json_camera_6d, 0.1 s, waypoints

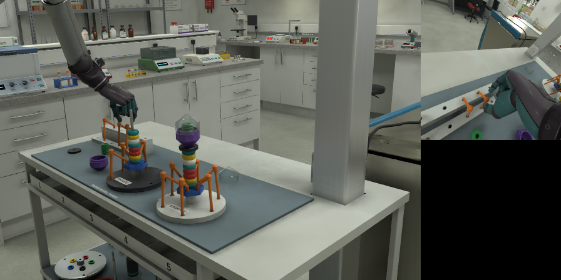R -285 -73 1506, 6 86 51, 99 1 -13, 17, tips 15 25 124, 15 69 126, 7 44 75, -10 40 66, -21 39 59. Base. Camera 486, -3 -96 -29
{"arm": {"position": [-0.285, -0.073, 1.506], "rotation": [0.114, -0.511, 0.852, 0.992, 0.008, -0.128], "gripper": 0.017, "thumb": [0.015, 0.025, 0.124], "index": [0.015, 0.069, 0.126], "middle": [0.007, 0.044, 0.075], "ring": [-0.010, 0.040, 0.066], "little": [-0.021, 0.039, 0.059]}, "base": [0.000, 0.000, 0.000]}

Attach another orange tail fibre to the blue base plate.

{"arm": {"position": [-0.285, -0.067, 1.506], "rotation": [0.114, -0.510, 0.852, 0.992, 0.008, -0.128], "gripper": 0.014, "thumb": [0.015, 0.028, 0.123], "index": [0.015, 0.066, 0.125], "middle": [0.007, 0.044, 0.074], "ring": [-0.010, 0.041, 0.065], "little": [-0.021, 0.039, 0.059]}, "base": [0.000, 0.000, 0.000]}
